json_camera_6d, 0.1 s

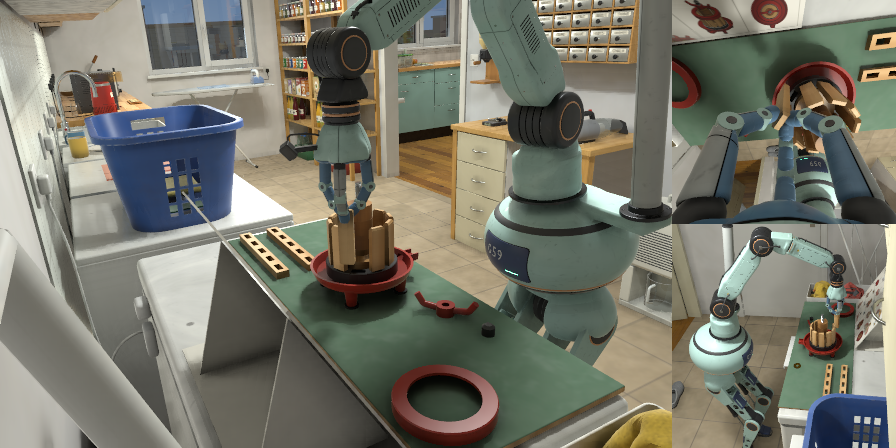R 16 -20 856, 5 93 35, 16 -36 92, 4, tips 0 -14 146, 5 6 144, -6 6 143. Base. Camera 473, -6 -94 -34
{"arm": {"position": [0.016, -0.020, 0.856], "rotation": [-0.986, -0.010, 0.166, 0.159, -0.357, 0.921], "gripper": 0.004, "thumb": [0.000, -0.014, 0.146], "index": [0.005, 0.006, 0.144], "middle": [-0.006, 0.006, 0.143]}, "base": [0.000, 0.000, 0.000]}

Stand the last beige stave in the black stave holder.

{"arm": {"position": [0.030, -0.020, 0.874], "rotation": [-0.987, 0.000, 0.163, 0.153, -0.354, 0.923], "gripper": 0.012, "thumb": [0.000, 0.007, 0.134], "index": [-0.013, -0.008, 0.128], "middle": [0.012, -0.007, 0.128]}, "base": [0.000, 0.000, 0.000]}
